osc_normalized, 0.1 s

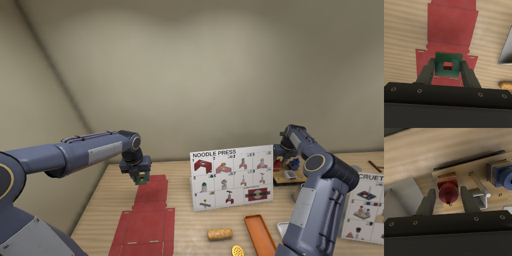R 581 -509 104, 0 1 -100, -12 -99 -1, 47. L 421 219 199, 0 0 -100, 9 -100 0, 47. Base. Camera 61 -2 743, 80 -1 -60, -1 -100 0

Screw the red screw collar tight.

[-0.001, -0.003, 0.003, 0.006, 0.008, 0.314, 0.14, 0.000, 0.000, 0.000, 0.000, 0.000, 0.000, 0.32, 0.000, 0.000, 0.000]
